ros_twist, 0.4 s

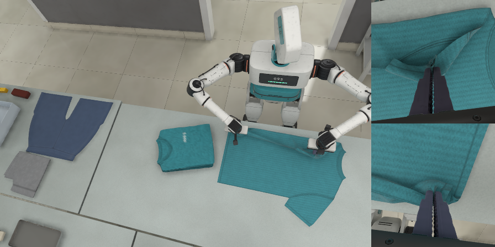R 364 -191 852, -31 0 -95, -1 -100 0, 4. L 442 254 892, -12 0 -99, 2 100 0, 4. Base. Camera 1114 -42 2540, -40 -25 -88, -23 96 -18

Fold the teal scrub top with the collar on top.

right_twist: {linear: {x: -0.073, y: 0.000, z: 0.000}, angular: {x: 0.00, y: 0.00, z: 0.00}}
right_gripper: {position: 0.001}
left_twist: {linear: {x: -0.069, y: 0.001, z: 0.000}, angular: {x: 0.00, y: 0.00, z: 0.00}}
left_gripper: {position: 0.000}
cmd_vel: {linear: {x: 0.074, y: 0.000}, angular: {z: -0.002}}
